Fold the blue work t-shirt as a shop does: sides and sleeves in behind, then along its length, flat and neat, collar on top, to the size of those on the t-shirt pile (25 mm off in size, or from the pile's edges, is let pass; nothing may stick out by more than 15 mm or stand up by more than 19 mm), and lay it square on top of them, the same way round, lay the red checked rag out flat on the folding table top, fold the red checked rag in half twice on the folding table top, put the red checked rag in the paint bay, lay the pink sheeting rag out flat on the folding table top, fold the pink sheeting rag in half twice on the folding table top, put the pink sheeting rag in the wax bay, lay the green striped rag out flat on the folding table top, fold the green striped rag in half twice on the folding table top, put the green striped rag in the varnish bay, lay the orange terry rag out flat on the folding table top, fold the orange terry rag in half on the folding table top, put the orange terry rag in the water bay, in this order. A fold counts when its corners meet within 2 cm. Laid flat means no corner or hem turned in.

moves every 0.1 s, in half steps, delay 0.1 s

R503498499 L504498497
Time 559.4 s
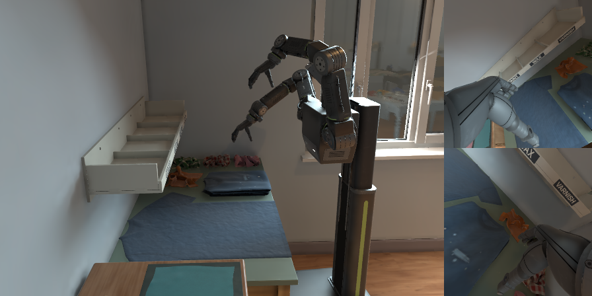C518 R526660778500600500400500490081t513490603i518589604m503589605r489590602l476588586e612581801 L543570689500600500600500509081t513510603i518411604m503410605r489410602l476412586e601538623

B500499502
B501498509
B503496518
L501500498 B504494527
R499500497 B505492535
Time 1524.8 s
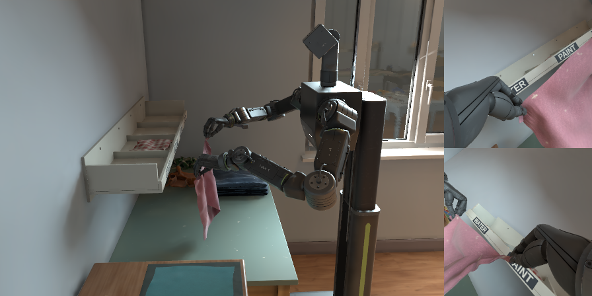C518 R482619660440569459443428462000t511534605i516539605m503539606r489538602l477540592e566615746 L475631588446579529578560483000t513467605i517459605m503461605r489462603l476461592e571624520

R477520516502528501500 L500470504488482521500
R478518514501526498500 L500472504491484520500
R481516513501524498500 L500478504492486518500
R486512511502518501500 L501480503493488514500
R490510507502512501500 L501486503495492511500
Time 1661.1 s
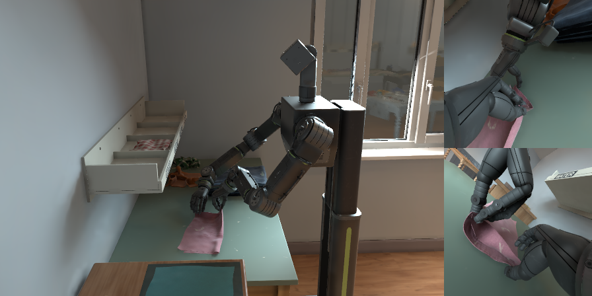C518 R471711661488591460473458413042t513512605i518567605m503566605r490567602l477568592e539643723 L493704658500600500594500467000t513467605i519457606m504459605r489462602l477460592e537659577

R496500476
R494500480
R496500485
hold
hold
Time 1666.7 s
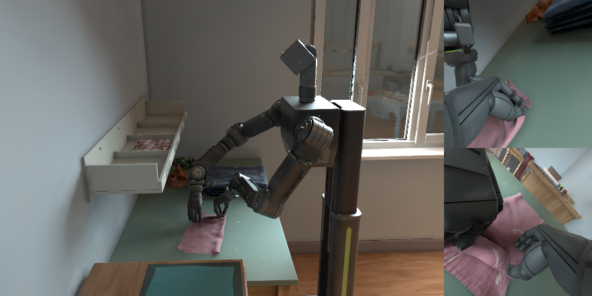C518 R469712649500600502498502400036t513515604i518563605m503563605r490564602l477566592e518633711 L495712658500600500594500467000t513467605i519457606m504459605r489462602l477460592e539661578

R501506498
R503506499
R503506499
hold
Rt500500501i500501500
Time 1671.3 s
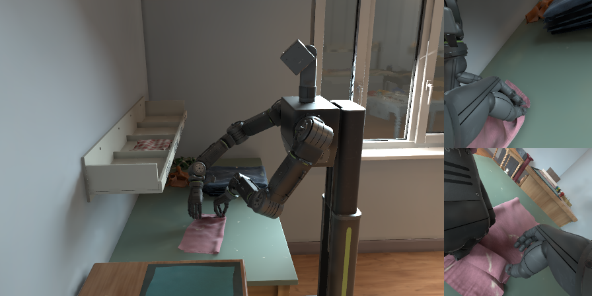C518 R470706646500600501498501400033t513516605i518563606m503561605r490562603l477564592e518631714 L495712658500600500594500467000t513467605i519457606m504459605r489462602l477460592e539661578

Rt500508498i500494499m500498499
Rt500502500i500498500m500499500
hold
R501498498
Rt500498500i500501500
Rt500499500
Lt501485494i498509496m500501498r500498501l500499500
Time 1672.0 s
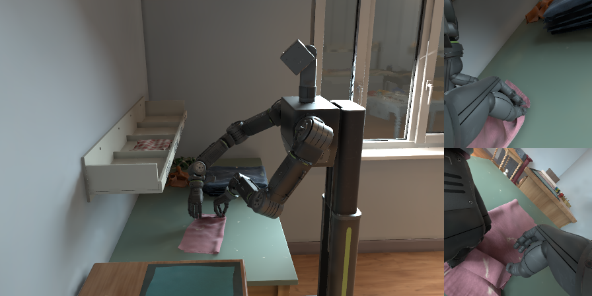C518 R470705646500600500498500400030t512518605i518561606m503560605r490561603l477563592e518630713 L495712658500600500594500467000t513467605i519457606m504459605r489462602l477460592e539661578

Lt500495498i499500499m499495500r500492501l499493501
Lt499507499i499490500m499487500r499485501l499486501
Lt499512500i499487500m500486501r499484500l500485500
Lt500514500i499487499r501489500
Lt500508500i500493499r501494499
Lt500502500i500498500l501496499
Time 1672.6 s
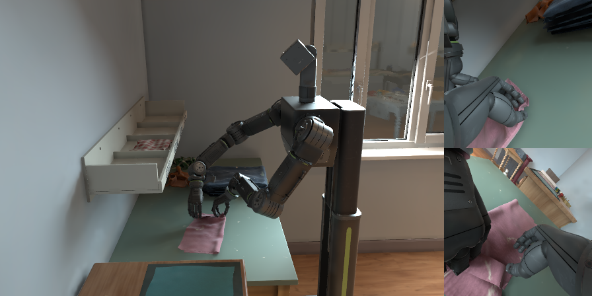C518 R470705646500600500498500400030t512518605i518561606m503560605r490561603l477563592e518630713 L495712658500600500594500467021t512477604i518444605m504444605r489445603l476444592e539661578

hold
Lr500499500
Li500501500
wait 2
Rt500495500i500505500m500505500r500505500l500505500 L501492498t500504500i500496500m500496500r500496500l500496500
R502500501t500493500i500507500m500507500r500507500l500507500 L501486498
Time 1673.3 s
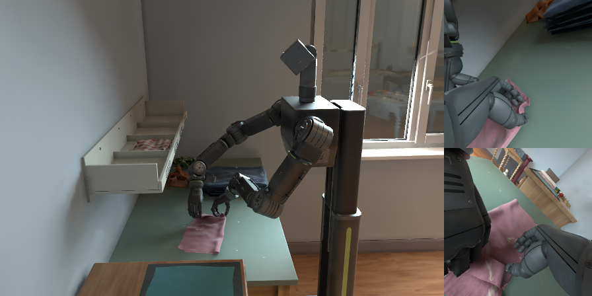C518 R470705646500600500498500400032t512517605i518562606m503561605r490562603l477564592e518630713 L495712658500600500594500467023t512478604i518443606m504443605r490442602l477441591e539661578

R502500505 L501474498
R500498509 L502466496
R502498514 L500464485500504500500
R502498519502500501500 L497466472500508500500
R501498521 L494474455500514500500
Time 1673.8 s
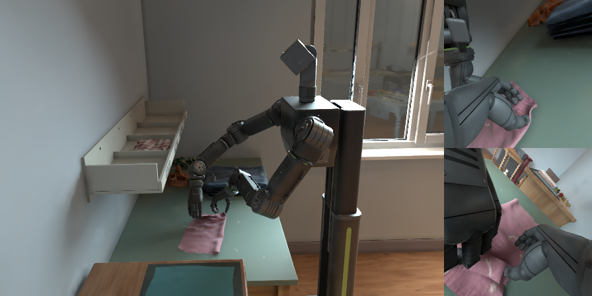C518 R470705649500600501498501400044t512511605i518567606m503567605r490568603l477570592e519630715 L494706656500600500594500465030t512482604i518439606m504440605r490439602l477437591e538661575

R500498518 L491482447500518500500
R501498516503500499500 L490490440500520500500
R502498514504500500500e497490505 L489494439500520500500
R503498512 L488494437500522500500e483482428
R503498512504500500500 L486492436500524500500e481476427
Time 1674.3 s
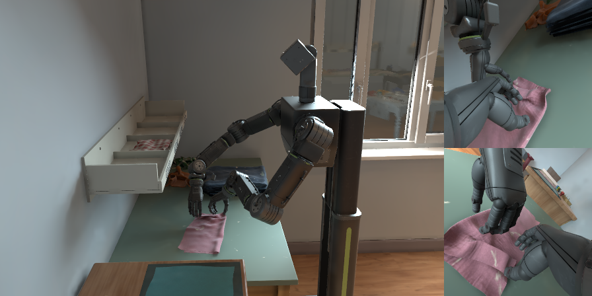C518 R470705652500600503498502400044t512511605i518567606m503567605r490568603l477570592e519629717 L492704645500600500588500453030t512482604i518439606m504440605r490439602l477437591e536659561

R505500513504500500500 L483494437500526500500
R505500513504500500500 L481496441500528500500
R504498515504500500500 L477496450500530500500
R504498515504500500500 L475498460500534500500
R504498515504500500500 L472498469500536500500
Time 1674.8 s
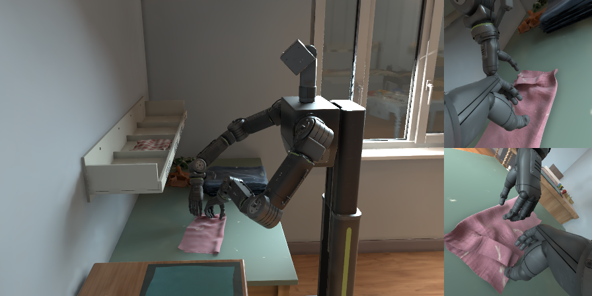C518 R470705655500600505498505400044t512511605i518567606m503567605r490568603l477570592e520628718 L488703634500600500577500436030t512482604i518439606m504440605r490439602l477437591e532653548

R505498513504500500500 L472500476500536500500
R506498511 L472502480500536500500
R506496511504500502500 L471502482501536498500
R506496511504500500500 L470502484501536498500
R506496511504500500500 L469502486500534500500
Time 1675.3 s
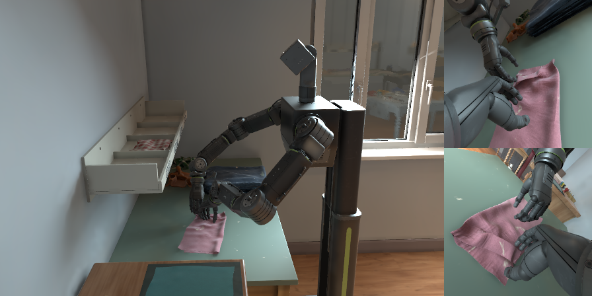C518 R471705658500600509498509400044t512511605i518567606m503567605r490568603l477570592e520627720 L481704630500600499555499417030t512482604i518439606m504440605r490439602l477437591e526646544

R506496511 L467502487502534501500
R507498510504500500500 L461504489502534501500
R505498509 L457512493502528501500
R504500506 L455520497502522501500e470478532
R503502504 L466530502500512500500
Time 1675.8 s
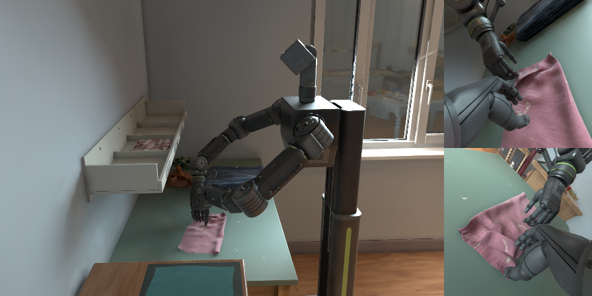C518 R472705660500599511498511401044t512511605i518567606m503567605r490568603l477570592e521626721 L474706628500600500538500407030t512482604i518439606m504440605r490439602l477437591e520640546

R502504501 L478532505
R503504499 L489530508
R504504497 L495522506
L498512504
hold
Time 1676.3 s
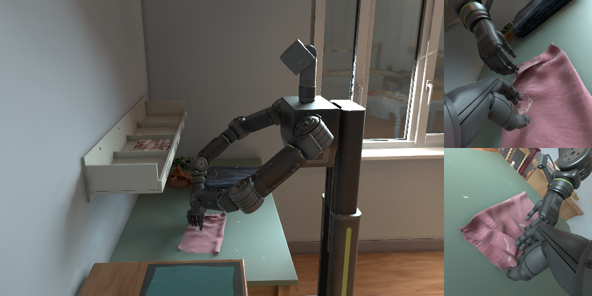C518 R472706661500599511498511401044t512511605i518567606m503567605r490568603l477570592e521626720 L470712630500600500535500407030t512482604i518439606m504440605r490439602l477437591e518640552

R501498498
hold
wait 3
L503502499
L503504499
L503506499
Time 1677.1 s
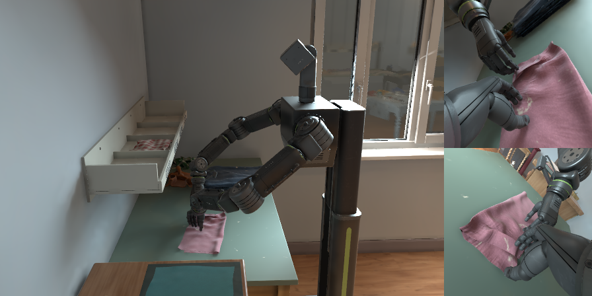C518 R472706661500599511498511401044t512511605i518567606m503567605r490568603l477570592e521627720 L470712630500600500536500407030t512482604i518439606m504440605r490439602l477437591e519641552

L501506498
L501508498
L503508499
L504508497
hold
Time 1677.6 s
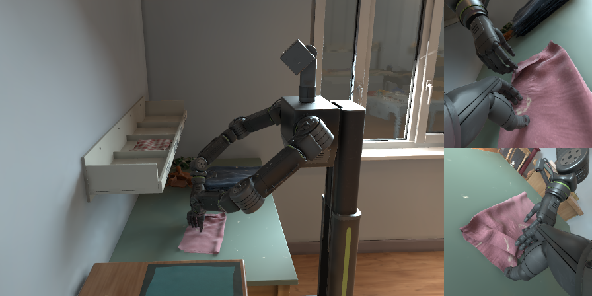C518 R472706660500599511498511401044t512511605i518567606m503567605r490568603l477570592e521627720 L470713630500600500536501407030t512482604i518440605m504440605r490439602l477437591e519641553

hold
R501510498 Lm500499500
R503520499
R502526501 Lt501500501
R502526501 L501506498m499499501
R502520501 L501504498
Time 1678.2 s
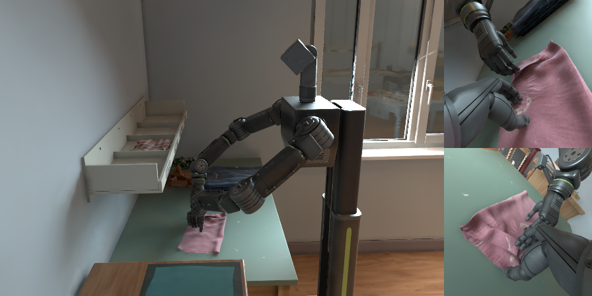C518 R472710661500599511498511401044t512511605i518567606m503567605r490568603l477570592e521629719 L470713630500600500536500407030t512482605i518439605m503439605r490439602l477437591e519641553

R500514500
hold
hold
hold
hold
Lm500498500
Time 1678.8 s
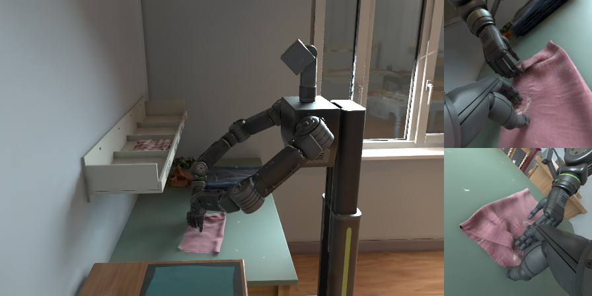C518 R472711661500599511498511401044t512511605i518567605m503567605r490568603l477570592e521630718 L470713630500600500536500407030t513482604i518439605m503439605r490439602l477437591e519641553

Lt500501499
R502500501
Lm501499500
L504504497i499500500
hold
Lm500499501
R501500498 Lr500501500l500502500
Ri500500499 L502506496t500495500i500503500m500501500r500505500l500505500
Lt501489499i500506499m500502500
Lt501488498i500507499m500503500r500504500l500504500
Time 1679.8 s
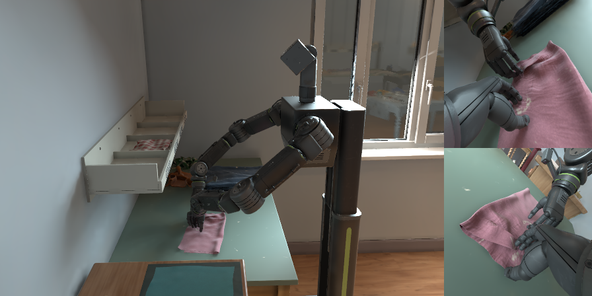C518 R472712661500599511498511401044t512511605i518567605m503567605r490568603l477570592e521630718 L470713630500600501536501407023t513477604i517442605m504440605r490443602l477442591e519641553

R503502499 Lt501492499m500503500r500503500l500503500
Ri500500501 L504504497t500498500r500504500l500503500
R503502499 L504504497t499510502i501495501m500497501r500495500l500494500
R501502498 Li501494501r500493500
R501498498 Lt499509501i501493501m500496501
